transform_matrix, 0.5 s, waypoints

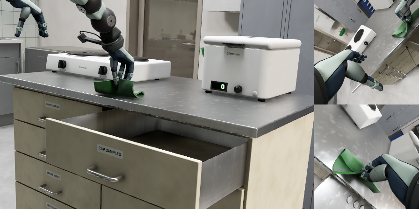R 590 -212 206, -8 0 -100, 100 -1 -8, 0, tips 12 32 105, 18 41 105, 3 40 106, -10 39 103. L 460 35 338, 0 0 -100, -100 0 0, 81, tips 13 10 103, 18 -89 104, 3 -89 105, -11 -90 102. Camera -291 -1030 388, 78 59 -20, 61 -79 5
right matrix: 0.011 0.997 -0.082 0.590 1.000 -0.011 0.003 -0.212 0.002 -0.082 -0.997 0.206; gripper: 0.000; thumb: 0.012 0.032 0.105; index: 0.018 0.041 0.105; middle: 0.003 0.040 0.106; ring: -0.010 0.039 0.103
left matrix: 0.000 -1.000 -0.002 0.460 -1.000 0.000 0.002 0.035 -0.002 0.002 -1.000 0.338; gripper: 0.081; thumb: 0.013 0.010 0.103; index: 0.018 -0.089 0.104; middle: 0.003 -0.089 0.105; ring: -0.011 -0.090 0.102

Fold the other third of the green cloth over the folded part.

right matrix: 0.003 0.879 -0.476 0.617 1.000 -0.004 0.000 -0.211 -0.002 -0.476 -0.879 0.195; thumb: 0.018 0.070 0.082; index: 0.015 0.020 0.093; middle: 0.004 0.027 0.098
left matrix: 0.000 -1.000 -0.002 0.460 -1.000 0.000 0.003 0.035 -0.003 0.002 -1.000 0.338
